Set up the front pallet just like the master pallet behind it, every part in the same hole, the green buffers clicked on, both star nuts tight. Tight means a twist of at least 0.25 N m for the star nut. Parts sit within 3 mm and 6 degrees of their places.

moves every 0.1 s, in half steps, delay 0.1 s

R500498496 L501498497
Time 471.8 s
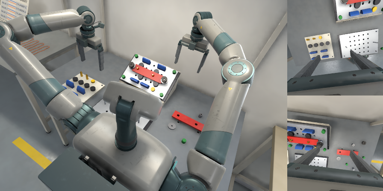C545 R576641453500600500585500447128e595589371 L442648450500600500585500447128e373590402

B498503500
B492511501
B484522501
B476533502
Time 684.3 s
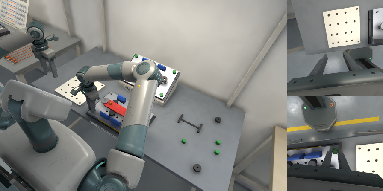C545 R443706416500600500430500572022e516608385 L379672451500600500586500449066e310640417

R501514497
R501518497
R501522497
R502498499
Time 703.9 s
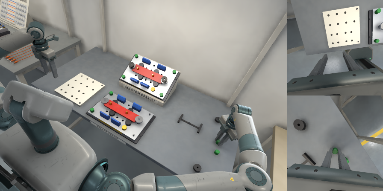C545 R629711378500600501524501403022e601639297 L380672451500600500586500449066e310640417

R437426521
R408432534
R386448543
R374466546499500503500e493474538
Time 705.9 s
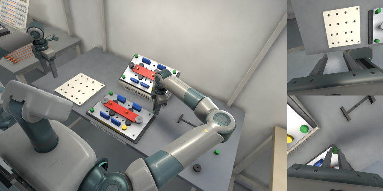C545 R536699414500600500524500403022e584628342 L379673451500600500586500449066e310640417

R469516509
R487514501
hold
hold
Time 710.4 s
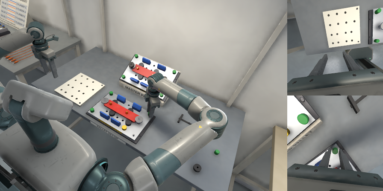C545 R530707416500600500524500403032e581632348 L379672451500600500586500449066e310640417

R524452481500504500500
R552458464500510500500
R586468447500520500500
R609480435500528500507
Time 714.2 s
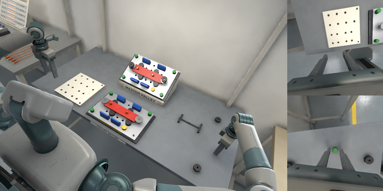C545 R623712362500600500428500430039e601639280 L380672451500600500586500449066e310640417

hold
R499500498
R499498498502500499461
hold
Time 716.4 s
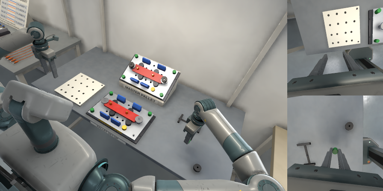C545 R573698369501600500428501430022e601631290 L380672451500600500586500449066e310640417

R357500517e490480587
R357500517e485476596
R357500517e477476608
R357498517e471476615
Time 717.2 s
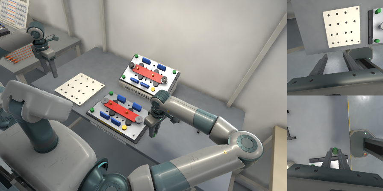C545 R527698375501600500428501430022e592622325 L380672451500600500586500449066e310640417

R392504512e448488601
R412508508e455494583
R441514504e470504557
R468518501e484510533
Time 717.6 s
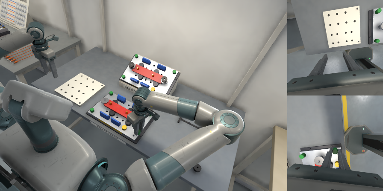C545 R510699377501600500428500430022e584620340 L379673451500600500586500449066e310640417

R487514499e494510516
hold
R499502498
hold
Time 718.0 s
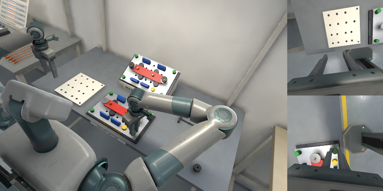C545 R507701378500600500428500430022e583621342 L380672451500600500586500449066e310640417

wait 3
R503498497
hold
R503498497
hold
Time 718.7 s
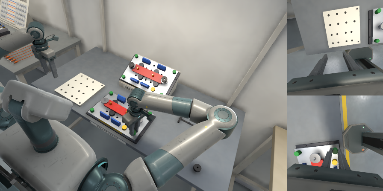C545 R507702378500600500428500430022e583621342 L379672451500600500586500449066e310640417

hold
R501500497
R499502498
R499504498
R499508498
R499510498
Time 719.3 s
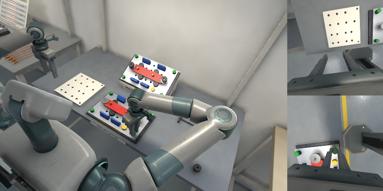C545 R507702378500600500428500430022e583622342 L379672451500600500586500449066e310640417

R501512497
R501512497
R501514497
R501514497
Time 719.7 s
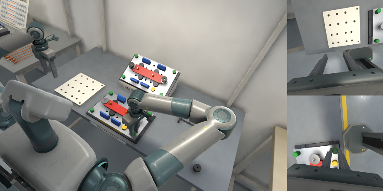C545 R507704378500600500428500430022e583623342 L379672451500600500586500449066e310640417

R499514498
R499512498
R499512498
R501512497
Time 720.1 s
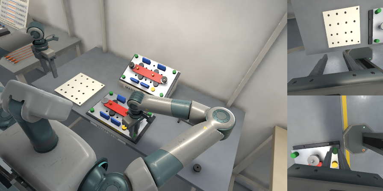C545 R507706378500600500428500430022e583625343 L379672451500600500586500449066e310640417

R501514497
R501518497
R501522497
R502498499
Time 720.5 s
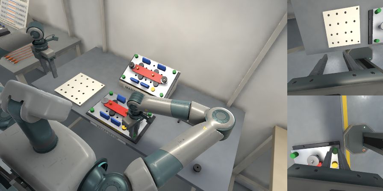C545 R507707378500600500428500430022e583625343 L379672451500600500586500449066e310640417

hold
hold
hold
hold
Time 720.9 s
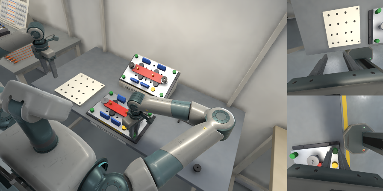C545 R507707378500600500428500430022e583626343 L379672451500600500586500449066e310640417

hold
R501498497500500500510
hold
hold
hold
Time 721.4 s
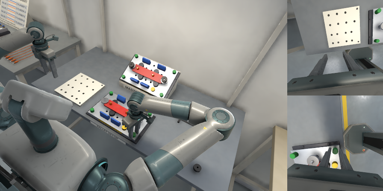C545 R507707378500600500428500430032e583626343 L379672451500600500586500449066e310640417

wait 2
R501478497
R505460496500498500500
R525452487500492500500
R552458473500484500500
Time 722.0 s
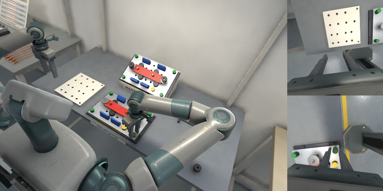C545 R507703378500600500429500430032e584623341 L379672451500600500586500449066e310640417

R586472456500474500500e557500395
R609482444500462500524e563512370
R625488437500450500500e565520348
R629494435500442500500
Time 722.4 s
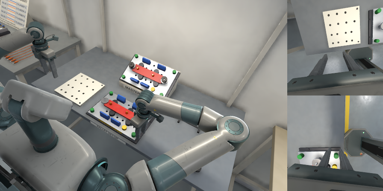C545 R521699371500600500441500420056e593624322 L380672451500600500586500449066e310640417

R631496434500436500500
R631498434499432498500
R633500434499430498500e524536344
R633500434499428498500e513536350
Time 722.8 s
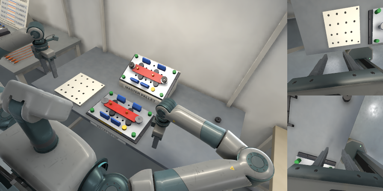C545 R539698362499600501468500405056e599629301 L379672451500600500586500449066e310640417

R633500434499428498500e504532354
R633500434499430498500
R633502434501432497500
R629506435501438497500
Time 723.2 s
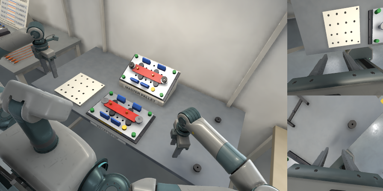C545 R564699351499600500512500401056e600636271 L380672451500600500586500449066e310640417

R622512438499446498500
R609520446499456498500
R590528456499466498500
R568536466499476498500
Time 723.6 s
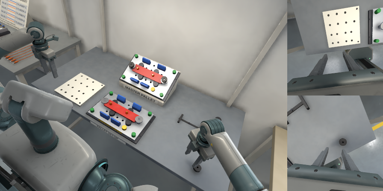C545 R583701341499600500541501409056e597641256 L380672451500600500586500449066e310640417

R542536477
R523532488499492498500
R508520494501496497500
hold
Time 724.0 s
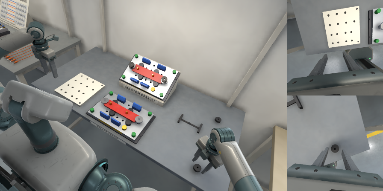C545 R590706338499600500548501412056e596643253 L380672451500600500586500449066e310640417

R499502498
hold
hold
hold
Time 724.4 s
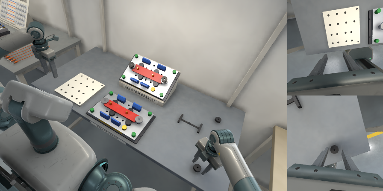C545 R590708338500600500549501413056e596643252 L380672451500600500586500449066e310640417

hold
R498498501
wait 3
R496510500
R496520502
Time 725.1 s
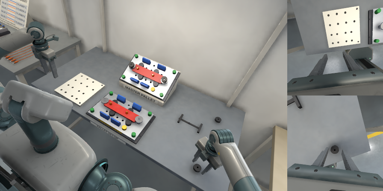C545 R590708338500600500549501413056e596643253 L380672451500600500586500449066e310640417

R496530502
R498530501
R497524499
R497514499
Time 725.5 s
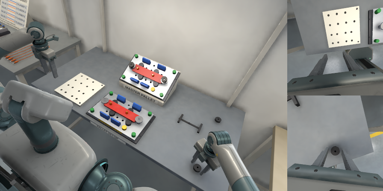C545 R590713338500600500549500413056e597644253 L380672451500600500586500449066e310640417

R499508498
hold
R499500498
R499498498500500500460
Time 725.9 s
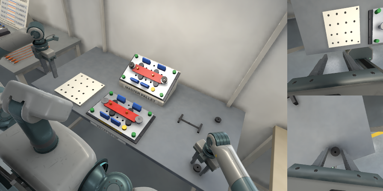C545 R590714338500600500549501413056e596644253 L380672451500600500586500449066e310640417

R499498498500500500460
R499498498500500500460
R499498498500500500490
R499498498500500500490
R499498498500500500490
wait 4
R497480499
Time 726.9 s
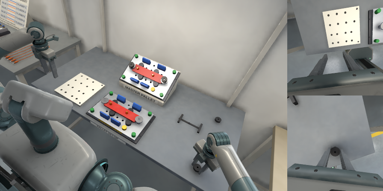C545 R590714338500600500549500413039e597644253 L380672451500600500586500449066e310640417

R494458502500498500500e501484506
R480428513500492500500
R463408525500486500500
R438406542500480500500
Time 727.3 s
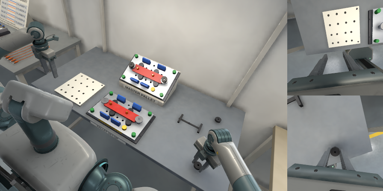C545 R588707339500600501551501414039e597642254 L380672451500600500586500449066e310640417

R417414556500476500500
R401434569498468501500e518454608
R391450576498464501500
R386466580500458500500
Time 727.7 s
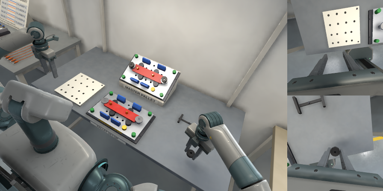C545 R573693351500600500565500424039e600635271 L380672451500600500586500449066e310640417

R382476580501456502500
R382484580501452502500e497464639
R382490580501450502500e489468645
R381494582501448502500e480466648
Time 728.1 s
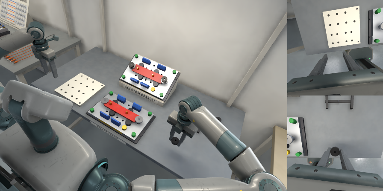C545 R557690362500600499580500440039e601630287 L380672451500600500586500449066e310640417

R381496582501446502500
R383498582501446502500
R383498582503444501500
R383498582503444501500e446488646
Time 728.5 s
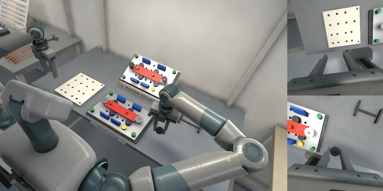C545 R537689376500600499594500467039e597625312 L380672451500600500586500449066e310640417

R383498582503442501500e436488643
R382498580501444502500e429490638
R382498580501444502500e424496631
R384498579503444501500e417500625
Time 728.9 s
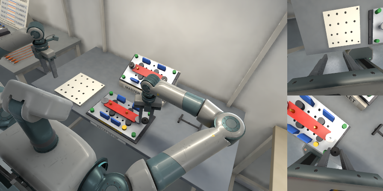C545 R518689390500600499600500499039e587623335 L379672451500600500586500449066e310640417

R385498581503444501500e409504622
R385498581503446501500e404506616
R383498582503448501500e399506609
R383498582503452501500e397504599
